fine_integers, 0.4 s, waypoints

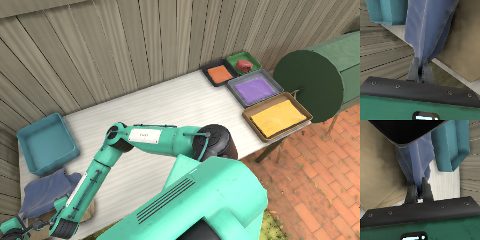R 607 44 128, 64 -36 -68, 51 -46 72, 10. L 732 183 127, 64 -35 -68, -51 47 -72, 8. Base. Camera 89 -1 1067, 20 -50 -85, -92 -40 2
60677,4438,12800,21584,10491,6027,1015,73214,18316,12654,-11027,22686,-8943,834,0,0,0

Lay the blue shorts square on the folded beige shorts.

57049,7438,8965,20422,10083,6381,541,69768,21389,8766,-10771,21777,-10273,471,-5,7,-2
